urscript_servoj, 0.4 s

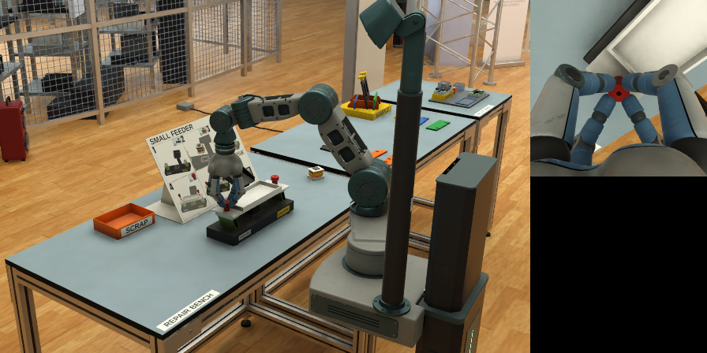R joints 63 -75 29 83 0 69 -164, 562 -57 132, 0 0 -100, -100 7 0, 19, tips 0 -18 155, 19 0 156, 0 19 156, -19 0 155. Torso joints 592. Base. Camera -512 1510 995, 47 -79 -38, -86 -51 0
servoj([1.1019, -1.3161, 0.5045, 1.4447, 0.0078, 1.1965, -2.8668])
rq_move(226)
set_thumb([0.000, -0.018, 0.155])
set_index([0.019, 0.000, 0.156])
set_middle([0.000, 0.019, 0.156])
set_ring([-0.019, 0.000, 0.155])
set_torso([0.592])
set_base([0.000, 0.000, 0.0000])

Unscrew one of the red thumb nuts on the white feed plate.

servoj([1.0992, -1.3093, 0.4945, 1.4522, -0.0011, 1.1928, -2.7408])
rq_move(214)
set_thumb([0.000, -0.023, 0.156])
set_index([0.024, 0.000, 0.156])
set_middle([0.000, 0.024, 0.156])
set_ring([-0.023, 0.000, 0.156])
set_base([0.000, 0.000, 0.0004])
